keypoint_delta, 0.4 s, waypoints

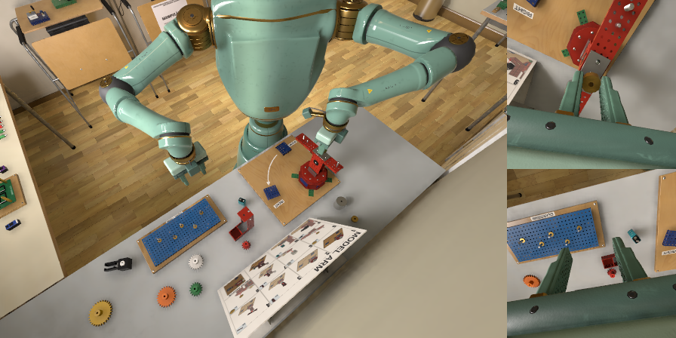R -198 681 362, 0 100 0, 80 0 60, 53. L 227 683 466, -1 100 0, 62 0 78, 22. Base. Camera 913, -1 87 49, 100 1 0

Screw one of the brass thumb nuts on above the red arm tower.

R500500500 L500511500485501482513501516 B500500500
